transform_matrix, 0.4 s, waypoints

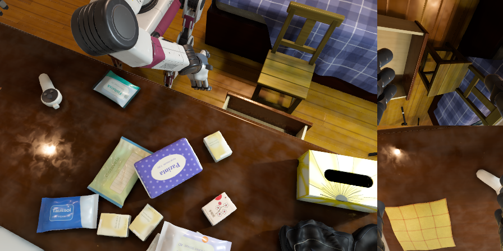R 540 -120 913, -3 -6 -100, 0 100 -6, 126, tips 0 -75 145, 23 74 147, 0 74 147, -23 74 147. L 260 425 549, -51 11 -85, -84 -26 47, 104, tips 0 62 145, 23 -60 147, 0 -60 146, -23 -60 147. Camera 824 617 1401, -36 -17 -92, -41 91 -1
right matrix: -0.999 0.005 -0.033 0.540 0.006 0.998 -0.059 -0.120 0.032 -0.059 -0.998 0.913; gripper: 0.126; thumb: 0.000 -0.075 0.145; index: 0.023 0.074 0.147; middle: 0.000 0.074 0.147; ring: -0.023 0.074 0.147
left matrix: 0.169 -0.845 -0.508 0.260 -0.960 -0.257 0.109 0.425 -0.222 0.469 -0.855 0.549; gripper: 0.104; thumb: 0.000 0.062 0.145; index: 0.023 -0.060 0.147; middle: 0.000 -0.060 0.146; ring: -0.023 -0.060 0.147

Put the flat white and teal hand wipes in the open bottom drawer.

right matrix: -0.999 0.005 -0.031 0.540 0.007 0.998 -0.058 -0.120 0.031 -0.058 -0.998 0.914
left matrix: -0.025 -0.752 -0.658 0.293 -0.978 -0.117 0.171 0.311 -0.205 0.649 -0.733 0.646; middle: 0.000 -0.060 0.147; ring: -0.023 -0.060 0.146
